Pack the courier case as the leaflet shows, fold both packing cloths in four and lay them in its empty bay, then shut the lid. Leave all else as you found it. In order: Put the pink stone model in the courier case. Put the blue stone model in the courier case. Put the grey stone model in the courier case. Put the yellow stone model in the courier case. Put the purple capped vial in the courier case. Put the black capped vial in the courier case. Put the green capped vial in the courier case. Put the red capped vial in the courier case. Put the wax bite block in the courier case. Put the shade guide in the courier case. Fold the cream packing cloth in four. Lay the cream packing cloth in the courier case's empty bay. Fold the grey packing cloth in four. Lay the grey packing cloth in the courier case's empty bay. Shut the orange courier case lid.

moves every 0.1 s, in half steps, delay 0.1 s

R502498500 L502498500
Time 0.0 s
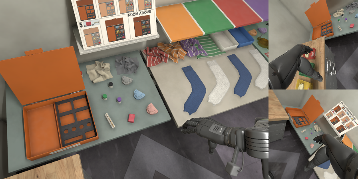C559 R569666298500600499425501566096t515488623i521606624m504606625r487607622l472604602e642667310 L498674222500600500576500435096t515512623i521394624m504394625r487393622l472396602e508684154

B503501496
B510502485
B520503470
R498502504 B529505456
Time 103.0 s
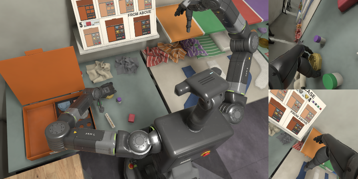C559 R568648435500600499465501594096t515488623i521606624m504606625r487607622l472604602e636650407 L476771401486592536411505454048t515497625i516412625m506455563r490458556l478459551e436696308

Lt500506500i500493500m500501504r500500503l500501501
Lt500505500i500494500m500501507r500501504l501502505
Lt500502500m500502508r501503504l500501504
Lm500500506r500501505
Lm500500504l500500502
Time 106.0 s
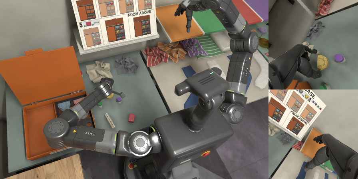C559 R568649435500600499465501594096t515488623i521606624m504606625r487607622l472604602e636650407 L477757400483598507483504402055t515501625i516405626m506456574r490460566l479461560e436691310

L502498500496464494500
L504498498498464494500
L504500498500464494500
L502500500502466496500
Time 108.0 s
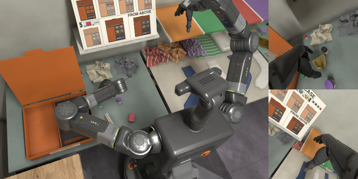C559 R568648435500600499465501594096t515488623i521606624m504606625r487607622l472604602e636650407 L478760401499600501577501436055t515501625i516406626m506456574r490460566l479461560e441695330

L498528502500498500500t500495500i500505500m500501500
L500524500t500487500i500513500m500500498r500500498l500499498
L500520498t499500500i499500500m500500499r500500501l500501500
L502520498i500496499m500500501r500500501l500501500
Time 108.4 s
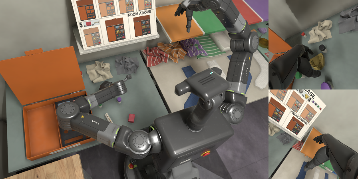C559 R568649435500600499465501594096t515488623i521606624m504606625r487607622l472604602e636650407 L477766401499600501578501437044t515495625i516413626m506457574r490460565l479460559e442698331

L502520500
L502512500m500500501
L500502498i500499500
hold
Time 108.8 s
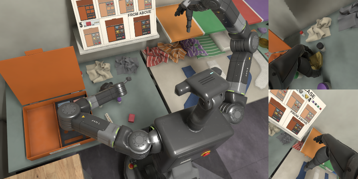C559 R568649435500600499465501594096t515488623i521606624m504606625r487607622l472604602e637650407 L477770402499600501578501437049t514497625i515409625m506457575r490460566l479461559e442700331

L502498498
L502498498i500504500
Lt501498499i500506500
Li500506500
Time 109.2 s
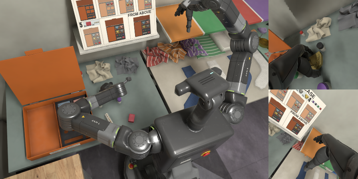C559 R568648435500600499465501594096t515488623i521606624m504606625r487607622l472604602e637650407 L477770401499600501578501437048t514497625i515411625m506457574r490460566l479461559e442700331

Lt500497499i499506500
Lt500495500i500506500
Lt500494500i500505500
Lt500494500i500505500
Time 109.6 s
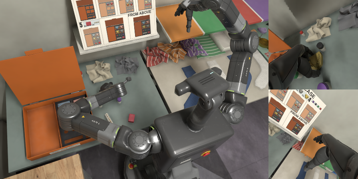C559 R568648435500600499465501594096t515488623i521606624m504606625r487607622l472604602e637650407 L477770401499600501578501437040t515493624i515418625m506457574r490460566l479461559e442700331

Lt500499500i500501500
Lt500490500i501511499m500500498r500500499l500499499
Lt501480498i502520497m500500497r500500497l501499498
Lt502473497i503527495m500500497l501499497
Lm500500497r500500497
Lt502472496i503527495m500500497r500500497l500500498
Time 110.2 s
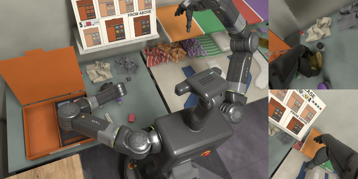C559 R568649435500600499465501594096t515488623i521606624m504606625r487607622l472604602e636650407 L477770401499600501578501437037t515491624i516421625m506457571r490460563l479460557e442700331

Lm500500497r500500497l500500498
Lm500500497r500500497l500500498
hold
Lm500500497r500499497l500499498
hold
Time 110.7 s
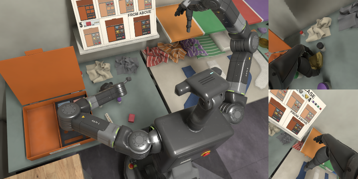C559 R568648435500600499465501594096t515488623i521606624m504606625r487607622l472604602e636650407 L477770401499600501578501437037t515491624i516421626m506456567r490460560l479460554e442700331

L502500500m500500497l500499498
Lr500499498l500499498
hold
Lt503472496m500499499
Lr499499499
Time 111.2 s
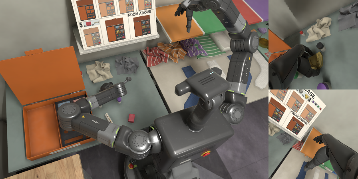C559 R568648435500600499465501594096t515488623i521606624m504606625r487607622l472604602e636650407 L477770402499600501578501437037t515490624i516421626m506456564r490458556l478458551e442700331

L500494500
L500488500
L500480500
L502476498
L502476498e500484500
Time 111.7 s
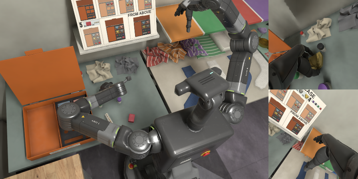C559 R568649435500600499465501594096t515488623i521606624m504606625r487607622l472604602e636650407 L477769402499600501578501437037t515490624i516421626m506455563r490458556l478458551e442700331

L502478498
L502482498t504472496i501527494m500499499r500499500
hold
hold
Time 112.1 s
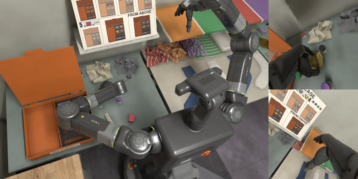C559 R568648435500600499465501594096t515488623i521606624m504606625r487607622l472604602e637650407 L477765402499600501578501437037t515490624i516421626m506455563r490458556l478458551e442697331

hold
hold
L500476498t500472495i504526494
L498454496
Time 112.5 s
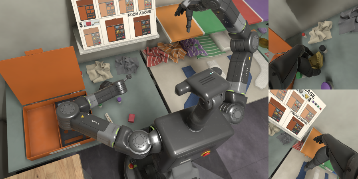C559 R568649435500600499465501594096t515488623i521606624m504606625r487607622l472604602e637650407 L477765402499600501578501437038t518491625i514421625m506455562r490457556l478458551e442697331

L497444492
L493446489
L481454483500504500500
L470464474500508500500
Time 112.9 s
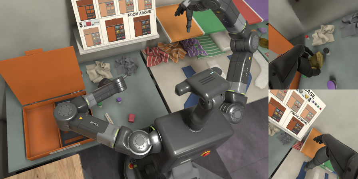C559 R568648435500600499465501594096t515488623i521606624m504606625r487607622l472604602e637650407 L476755400499600501578501437037t517490624i515421625m506455562r490457556l478458551e441693328

L456478463500512500500t500472495e483488429
L451490457500514500500
L449496456500514500500
L449496456500514500500
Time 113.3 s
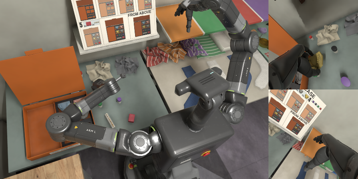C559 R568649435500600499465501594096t515488623i521606624m504606625r487607622l472604602e637650407 L467750393499600501572501431037t516490624i515421625m506455562r490457556l478458551e437691313

L449496458500514500500
L451496459500514500500
L453496459500514502500
L453494459500512502500
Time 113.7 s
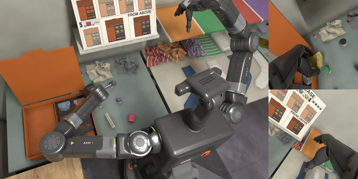C559 R568648435500600499465501594096t515488623i521606624m504606625r487607622l472604602e637650407 L456750385499600501565501424037t516490624i515421625m506455562r490457556l478458551e436692294

L451496459500512500500
L449496460500514500500t500472496i503527494
L449496460502514500500
L451496461502514500500
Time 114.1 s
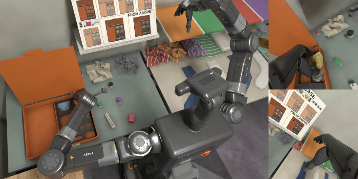C559 R568648435500600499465501594096t515488623i521606624m504606625r487607622l472604602e637650407 L445750376499600501557501418037t516490624i515421625m506455562r490457556l478458551e439694278

L453496459500512500500
L451496459500512500500e519508449
L451496459500514500500e519510453
L453498459500514500500e521510459
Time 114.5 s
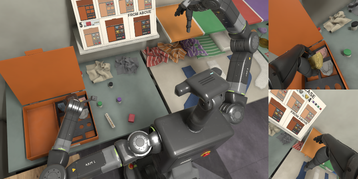C559 R568648435500600499465501594096t515488623i521606624m504606625r487607622l472604602e637650407 L434749367499600501549502413037t514490624i516421625m506455562r490457556l478458551e443695266

L454504463500514502500e516508467
L458512465500514502500
L470518476500510500500
L479526485t503472495
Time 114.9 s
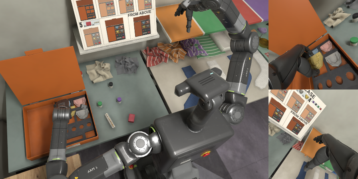C559 R568648435500600500465500594096t515488623i521606624m504606625r487607622l472604602e637650407 L424751359499600502539502408037t514490624i516421625m506455562r490457556l478458551e447697259

L486528493500502500500
L490528493500502502500
L492530493500504502500
L492528495
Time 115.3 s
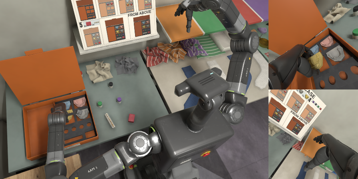C559 R568648435500600500465501594096t515488623i521606624m504606625r487607622l472604602e637650407 L420757356499600502537502407037t514490624i516421625m506455562r490457556l478458551e448696258

L496516496
L500502498
L502496500500500500500
hold
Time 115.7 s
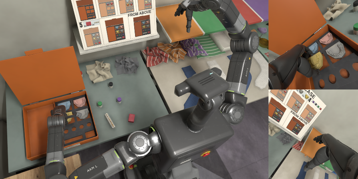C559 R568648435500600500465501594096t515488623i521606624m504606625r487607622l472604602e637650407 L419761355499600502536502407037t514490624i516421625m506455562r490457556l478458551e447696258

L502498500
L502504502500496500500t504472496
L502508502500490500500
L502510502500490500500
L502510502500492500500
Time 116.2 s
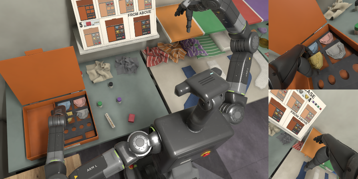C559 R568648435500600500465501594096t515488623i521606624m504606625r487607622l472604602e637650407 L419763356499600502539502408037t516490624i516421625m506455562r490457556l478458551e447696259

L502510502500494500500
L502508500
L502508500
L502508500
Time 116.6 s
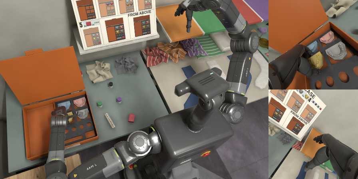C559 R568648435500600500465501594096t515488623i521606624m504606625r487607622l472604602e637650407 L419765356499600502543502410037t516490625i516421625m506455562r490457556l478458551e446696260

L502506500
hold
hold
Lt500479497i501520496
Lt500493500i500507500
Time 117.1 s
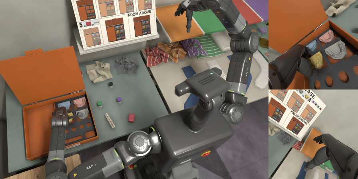C559 R568648435500600500465501594096t515488623i521606624m504606625r487607622l472604602e637650407 L419767356499600501543502410037t516490625i516421625m506455562r490457556l478458551e446696260

Lt500501500i500499500
Lt500501500i501499500
Lt500502500i501499500
Lt500502500i500498500
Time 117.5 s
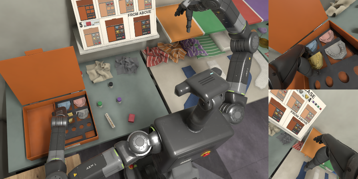C559 R568648435500600499465501594096t515488623i521606624m504606625r487607622l472604602e637650407 L419767356499600501543502410040t516492625i515418626m506455562r490457556l478458551e446696260

Lt500504500i500497500
Lt500501500i500496500m500501504r500502503l501502502
Lt499499500m500501506r500503504l501503503
Lr500502506l500501504
Li499499500m500500506l500501503
